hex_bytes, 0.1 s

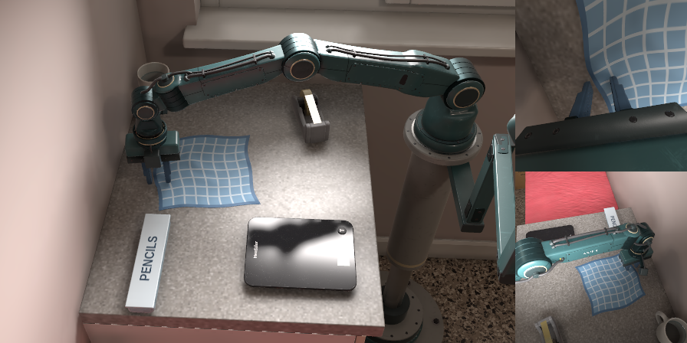R -224 1031 913, 0 100 0, 100 0 9, 30. Camera 1909, 0 74 67, 100 0 0

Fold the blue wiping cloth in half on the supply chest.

800800800800800800BA1
